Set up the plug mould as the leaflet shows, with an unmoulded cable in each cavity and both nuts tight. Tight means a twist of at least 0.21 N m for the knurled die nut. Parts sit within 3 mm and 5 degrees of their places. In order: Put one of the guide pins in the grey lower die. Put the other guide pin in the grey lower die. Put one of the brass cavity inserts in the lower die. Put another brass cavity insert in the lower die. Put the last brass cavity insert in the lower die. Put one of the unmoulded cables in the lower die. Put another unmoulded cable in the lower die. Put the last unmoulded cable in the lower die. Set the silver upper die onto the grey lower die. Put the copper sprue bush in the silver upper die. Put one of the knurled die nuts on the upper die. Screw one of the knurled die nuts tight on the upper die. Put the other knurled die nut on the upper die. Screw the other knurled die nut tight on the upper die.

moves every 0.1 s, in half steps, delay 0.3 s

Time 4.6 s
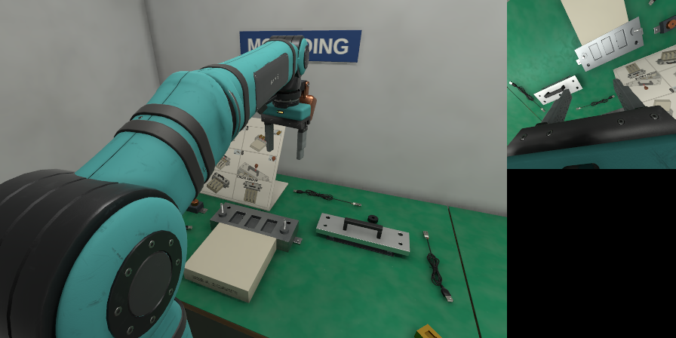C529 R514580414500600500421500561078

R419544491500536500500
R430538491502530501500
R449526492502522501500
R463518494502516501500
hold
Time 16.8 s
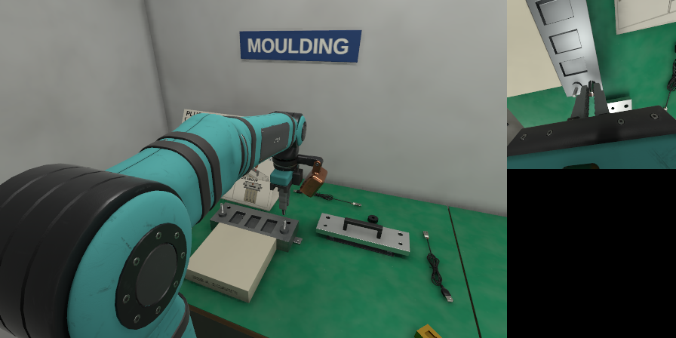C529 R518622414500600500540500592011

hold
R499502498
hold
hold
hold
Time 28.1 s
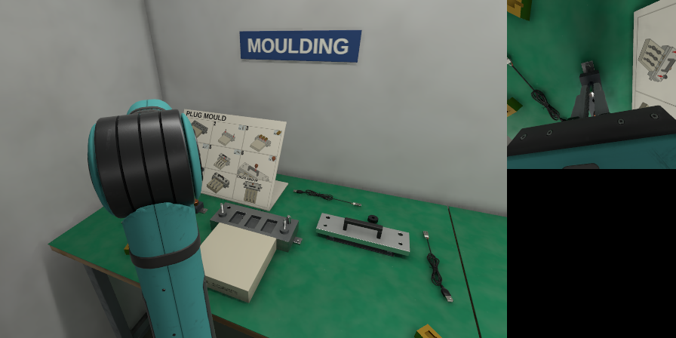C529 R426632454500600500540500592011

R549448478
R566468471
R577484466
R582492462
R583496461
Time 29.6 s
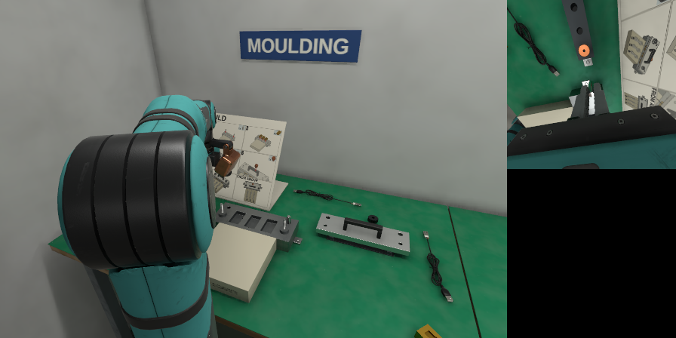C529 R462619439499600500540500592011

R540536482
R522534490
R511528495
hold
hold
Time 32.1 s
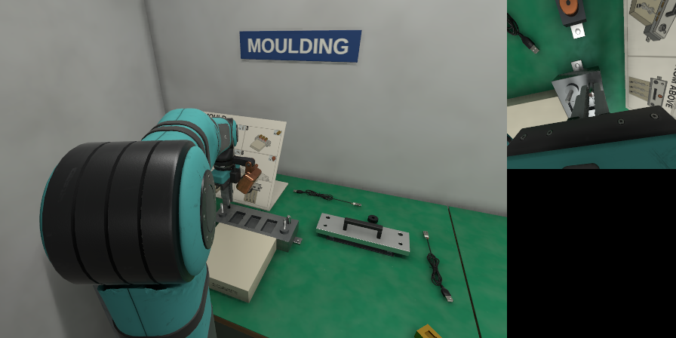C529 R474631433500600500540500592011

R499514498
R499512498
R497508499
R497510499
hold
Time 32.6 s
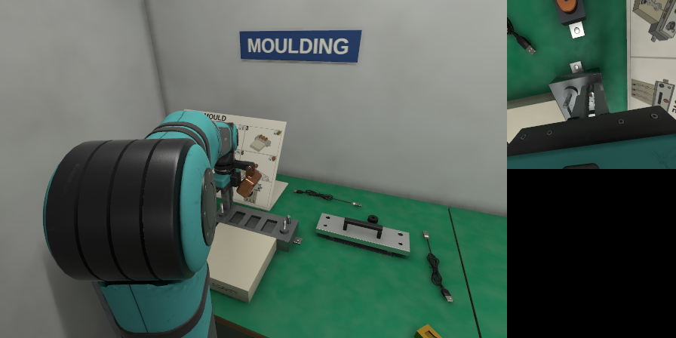C529 R474633433500600500540500592011

hold
R499508498
R499504498
R499500498
R499496498
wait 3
R499496498500500500515
R499498498
hold
hold
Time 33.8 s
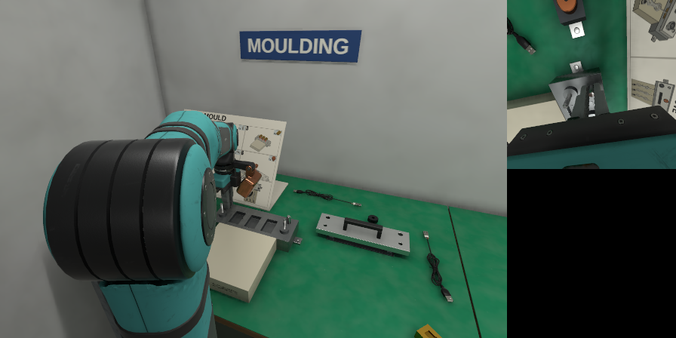C529 R474633433500600500540500592011

hold
R499498498
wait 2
R499492498
R499482498
R498464501
R495448502
R492428501
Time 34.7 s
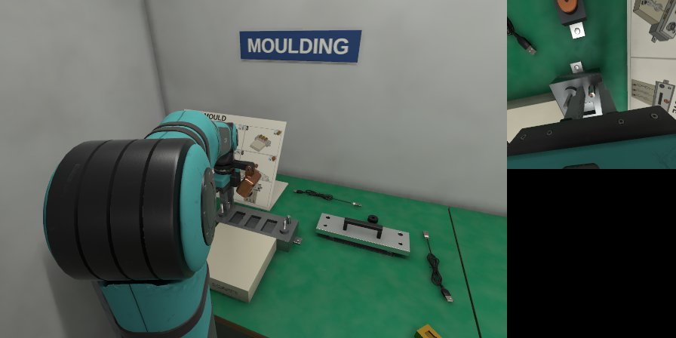C529 R474633433500600500540500592026

R484414498
R467414490
R447426480500498500506
R426452467500494500500
R413476456500490500513
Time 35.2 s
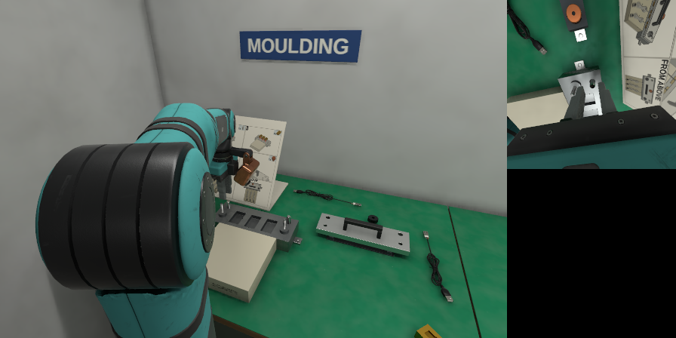C529 R472620434500600500540500591026

R406494449500486500500
R404504447500486500509
R403508446501484502500
R403508446499484503508
R402508445499484503500
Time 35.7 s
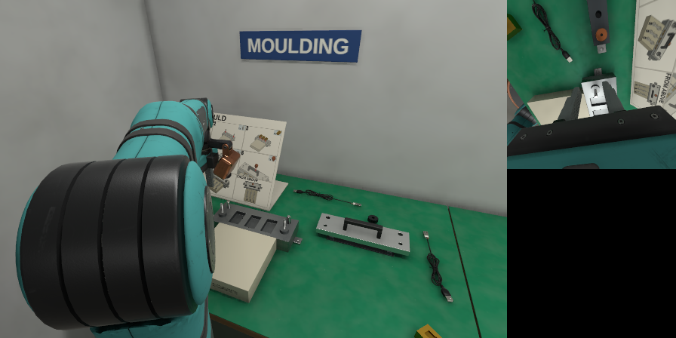C529 R458614427501600500536499593049

R403508447498486501509
R404508445500486500500
R403506444501484502508
R403506445501484502500
R403508447500484502500
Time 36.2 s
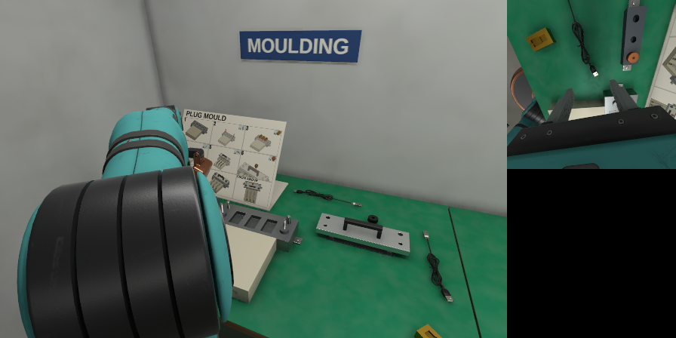C529 R439616417501600500526500597066

R405514447498484502500
R406522449498486502500
R414542452498488502500
R427562461
R449582471
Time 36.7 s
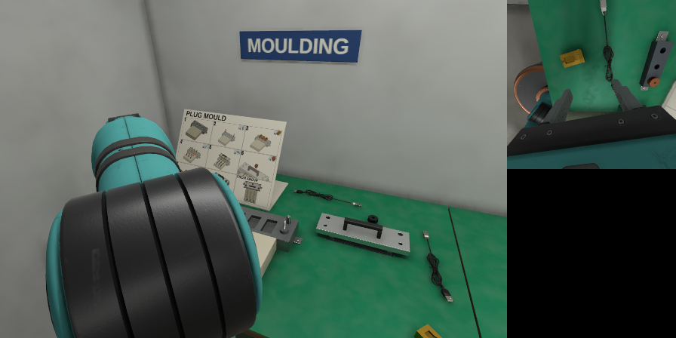C529 R419619406500600500515500599074

R471592481500498500500
R489588489
R497578494
R500558496
R500540498
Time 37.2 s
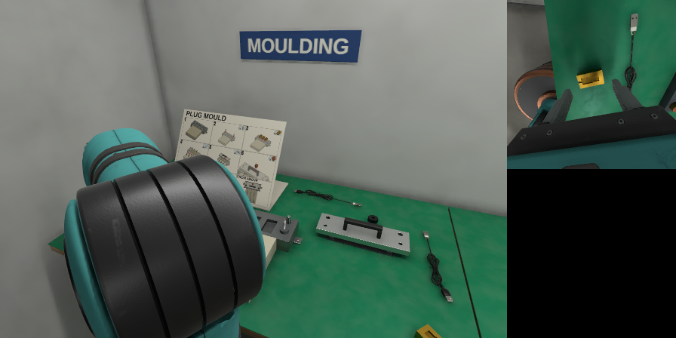C529 R409633401501600500512500599074

hold
hold
hold
hold
hold
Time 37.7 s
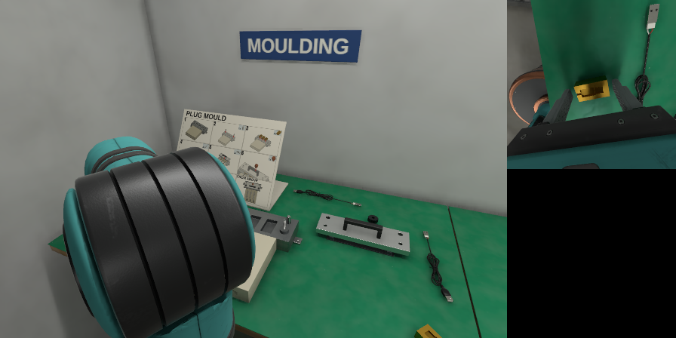C529 R409642401500600500512500599074

hold
R502498500
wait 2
R502496500500500500490
R502496500500500500460
R502496500500500500460
R502496498500500502490
R502496498500500500490
R502496498500500500490
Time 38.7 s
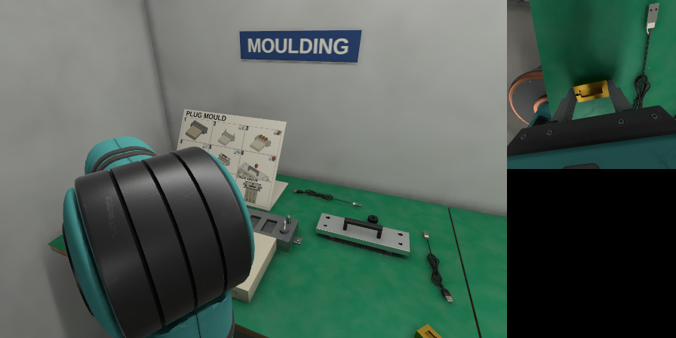C529 R409642401500600500512500599056

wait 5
R500494498
hold
hold
R502488498
R502480498
R502464498
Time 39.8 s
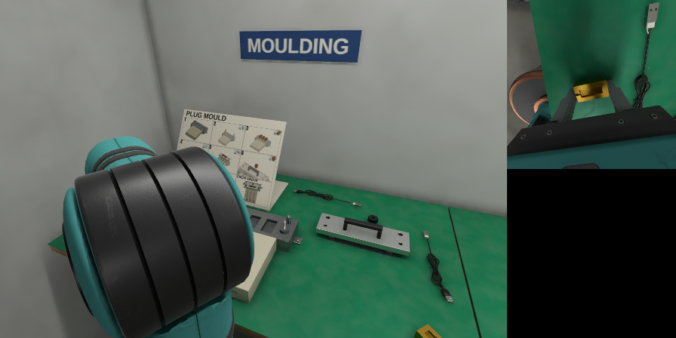C529 R409642401500600500512500599056

R502448498
R502428498
R502412500
R508400501500502500500
R520398502500504500500
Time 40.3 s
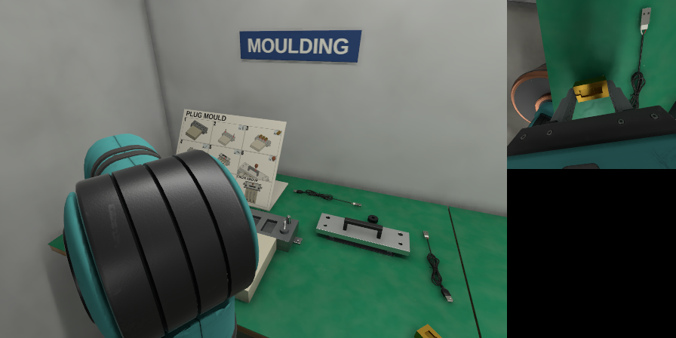C529 R409636401500600500512500599056

R543408503500506500500
R565424506500510500500
R586450511500512500500
R597470512502512500500
R604484513502512500500
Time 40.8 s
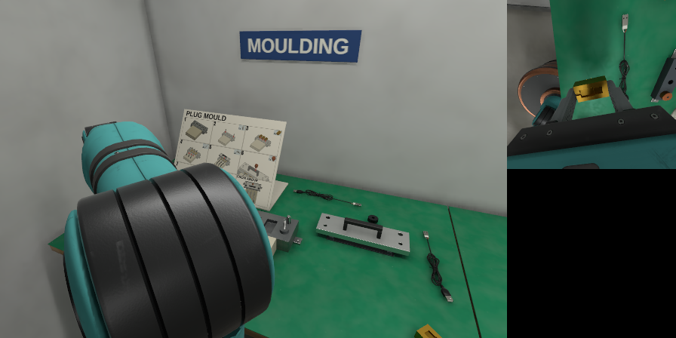C529 R414618402500600500514500599056

R604492516502512500500
R607496518500512500500
R608496518500512500500
R608498516500512498500
R607498517501512498500
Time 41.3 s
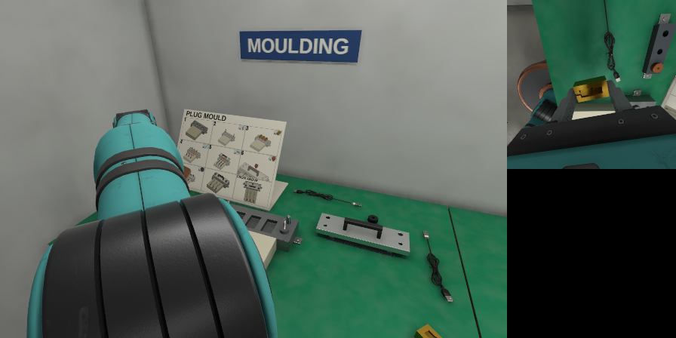C529 R431614405500600500521500598056

R607498515501512498500
R606498516501512498500
R607498516500512500500
R606498517500512500500
R607498517500512500500
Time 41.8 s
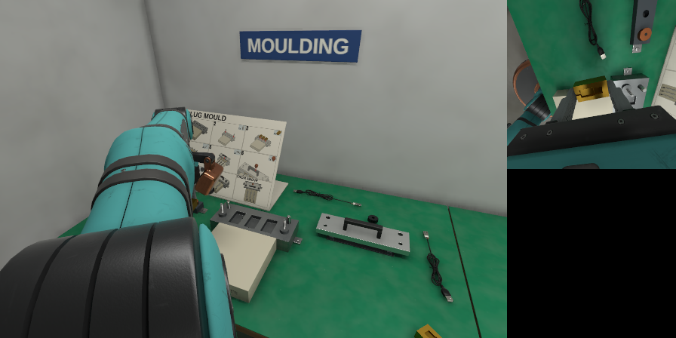C529 R453614408500600500530500595056

R607498515501512497500
R608500516501512497500
R607500517501512497500
R606506518
R602516516
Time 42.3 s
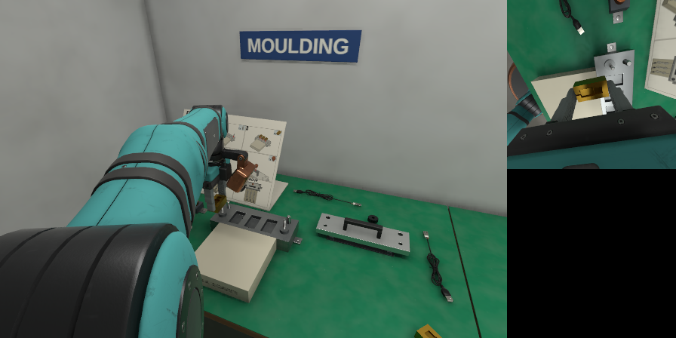C529 R471614411499600500537500593056

R584538512
R564558507
R539568504
R521568502
R507552501
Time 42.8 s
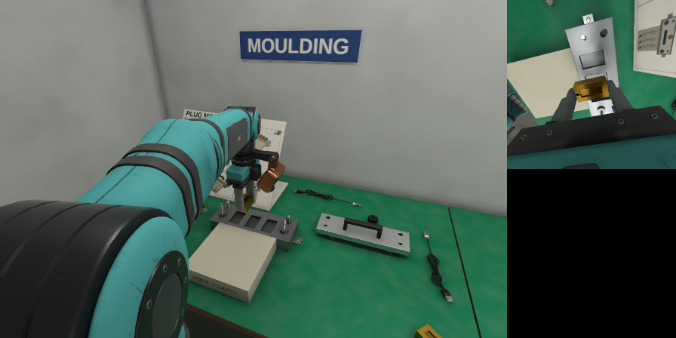C529 R491619415500600500541500591056

R502536499
R499518498
R499508498
hold
hold
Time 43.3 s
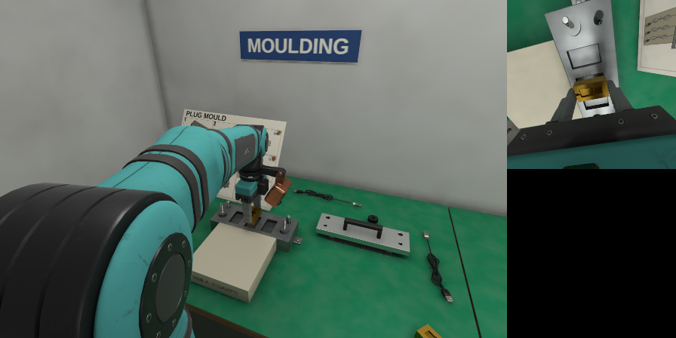C529 R494629415500600500541500591056

hold
hold
hold
hold
R497498499
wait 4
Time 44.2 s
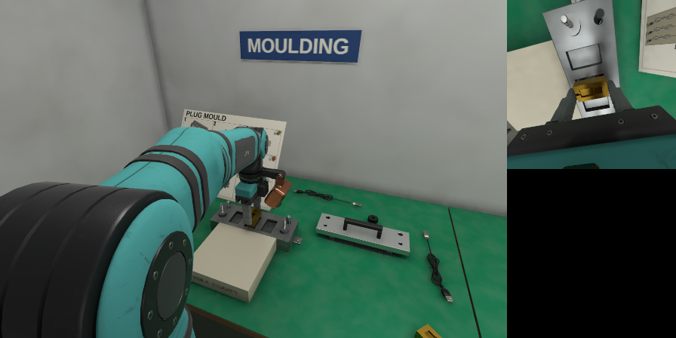C529 R494630415500600500541500591056

hold
R501498497
R501500497
R501502497
R499506498
R499508498
R499508498
R499508498
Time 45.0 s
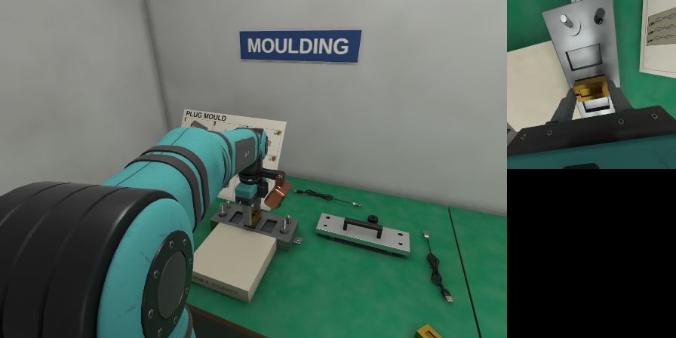C529 R494631415500600500541500591056

R499508498
R499510498
R499510498
R499510498
R499508498
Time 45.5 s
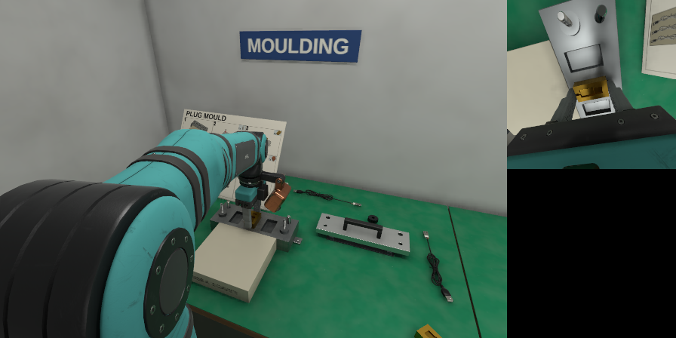C529 R494634415500600500541500591056

R499508498
hold
R499510498
hold
hold
R499506498
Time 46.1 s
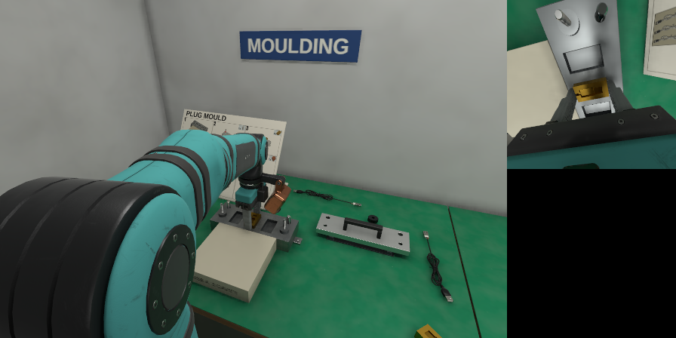C529 R494635415500600500541500591056

R499502498
R499498498
R499494498
hold
hold
hold
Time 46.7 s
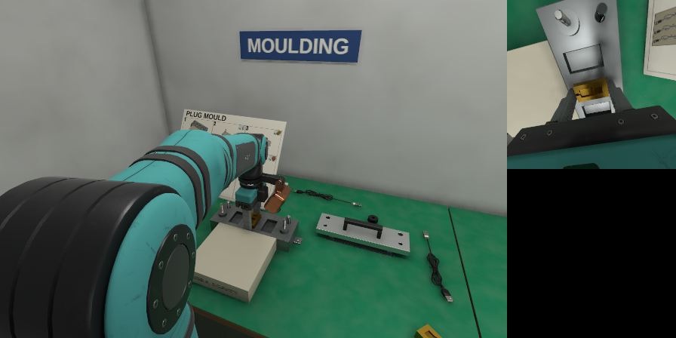C529 R494635415500600500541500591056

R499494498
hold
R499494498
hold
R499494498
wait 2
R499494498
R499492498
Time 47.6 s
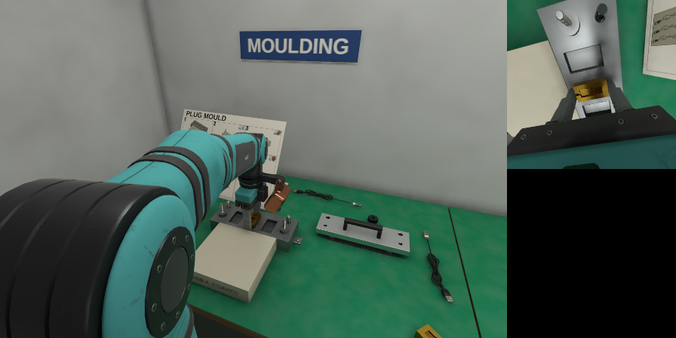C529 R494634415500600500541500591056

R500486500
R500482500
R499480498
R501480497
R501482497
R501486497
R499490498
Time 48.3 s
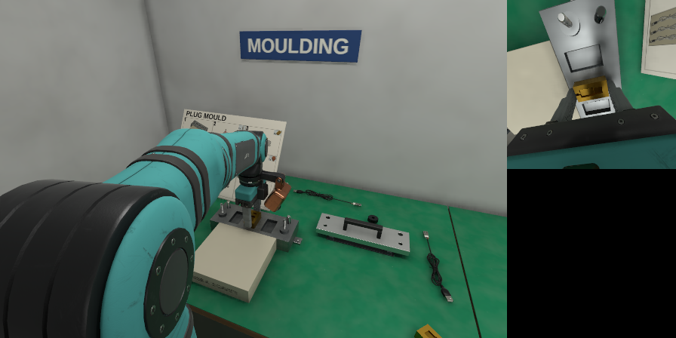C529 R494632415500600500541500591056

hold
hold
hold
hold
hold
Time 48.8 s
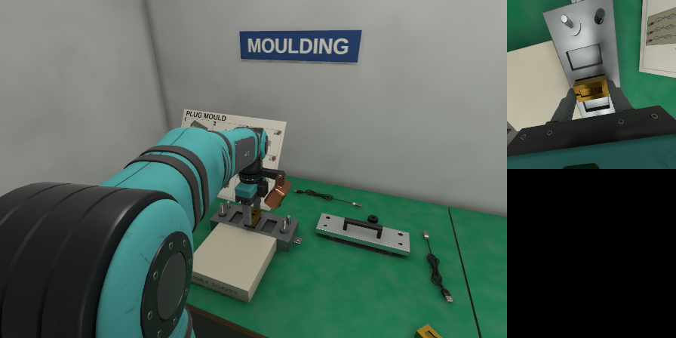C529 R494630415500600500541500591056

hold
R501498497
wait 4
R500498500
R500500500
R499504498
R499506498
R499508498
R499510498
R499512498
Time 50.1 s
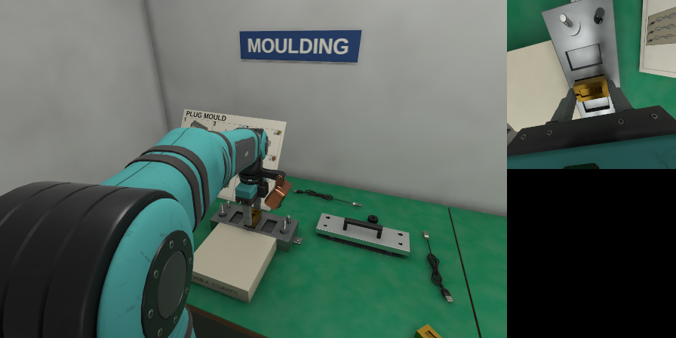C529 R494631415500600500541500591056

R499512498
R499512498
R499512498
R499512498
R499512498
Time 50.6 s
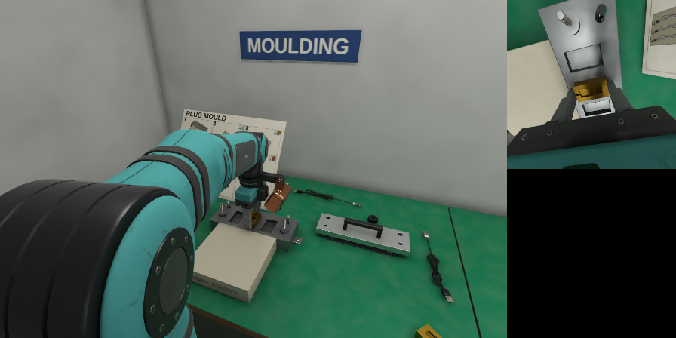C529 R494634415500600500541500591056

R499516498
hold
R500518500
hold
hold
